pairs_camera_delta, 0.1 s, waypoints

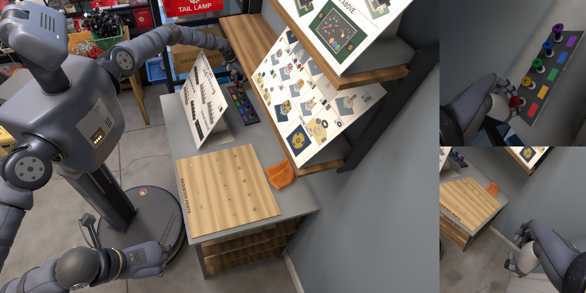R -172 294 690, 1 58 81, 93 -31 22, 11, tips 17 28 107, 17 66 108, 6 43 74, -10 40 66, -21 39 60. L 100 -360 1507, -13 56 82, -98 -22 -1, 21, tips 15 -29 124, 23 -65 126, 6 -65 125, -10 -42 60, -22 -40 54. Base. Camera 1082, -1 -58 -81

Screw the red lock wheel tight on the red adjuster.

R: position x=+1 y=+0 z=+0 grip=+1 thumb thumb_x=+0 thumb_y=+0 thumb_z=+0 index index_x=+0 index_y=+0 index_z=+0 middle middle_x=+0 middle_y=+0 middle_z=-1 ring ring_x=+0 ring_y=+0 ring_z=+0 little little_x=+0 little_y=+0 little_z=-1 | L: position x=+0 y=+0 z=+0 rotation rx=+0.0 ry=-2.1 rz=-2.8 grip=+1 thumb thumb_x=+0 thumb_y=+1 thumb_z=+0 index index_x=+0 index_y=-1 index_z=+0 middle middle_x=+1 middle_y=-1 middle_z=+0 ring ring_x=+0 ring_y=+0 ring_z=+0 little little_x=+0 little_y=+0 little_z=+0 | base forward=+0 left=+0 turn_left=+0.0
